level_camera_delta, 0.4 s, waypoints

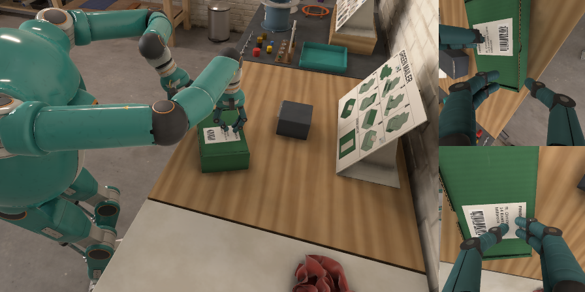R 45 640 750, 5 100 0, 99 -5 13, 10, tips 0 -14 145, 12 13 147, -12 13 147. L -79 603 807, 44 90 2, -90 44 -5, 42, tips 0 30 145, 12 -29 146, -12 -29 146. Base. Camera 742, 1 70 72, 100 -1 0

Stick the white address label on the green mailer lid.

R474508496501500497501t500500500i500500500m500500500 L479482575500506510499t500500500i500500500m500500500 B500500500
